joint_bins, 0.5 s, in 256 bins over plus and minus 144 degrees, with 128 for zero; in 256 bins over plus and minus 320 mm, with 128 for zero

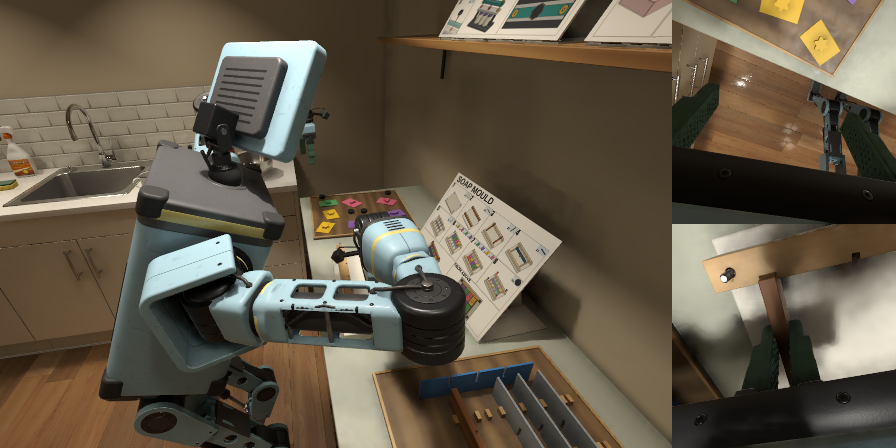R joints 124 39 -99 125 -87 83 -81, 395 -139 82, 1 -1 -100, 24 97 0, 11. L joints 20 119 19 105 121 -94 23, 397 447 281, 0 0 -100, 0 -100 0, 110. Torso joints 416. Base. Camera 117 -729 674, 26 83 -49, 94 -33 -4

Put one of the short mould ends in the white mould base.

127 128 127 128 126 127 128 0 128 128 128 128 128 128 128 255 128 128 128 128
